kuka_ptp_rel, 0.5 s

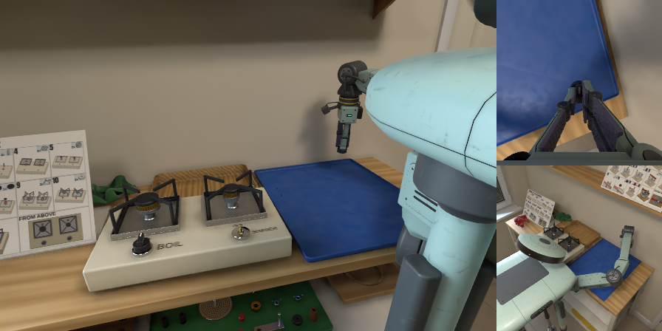R joints 54 107 -74 81 -80 103 -41, 790 -114 126, 11 -3 -99, 94 -32 11, 9. Torso joints 582. Base. Camera -73 353 443, 91 -13 -39, -15 -99 -4

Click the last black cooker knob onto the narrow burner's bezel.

PTP_REL {A1 4.35, A2 2.02, A3 5.09, A4 18.97, A5 8.22, A6 0.57, A7 31.75}
GRIP(0.3)
